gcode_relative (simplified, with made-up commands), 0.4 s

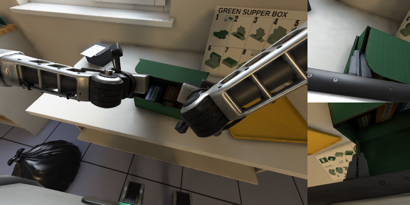R 425 -89 136, 84 -18 -51, 25 96 7, 2. L 459 120 133, 85 -10 -51, -7 -99 7, 2. Base. Camera 115 13 427, 63 11 -77, 17 -99 0

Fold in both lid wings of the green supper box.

T1 G91 G1 X-7.9 Y1.5 Z-24.6 A-1.8 B-11.5 C0.0 S0.0
T2 G91 G1 X-9.9 Y1.6 Z-24.2 A-2.3 B-11.3 C0.3 S0.0
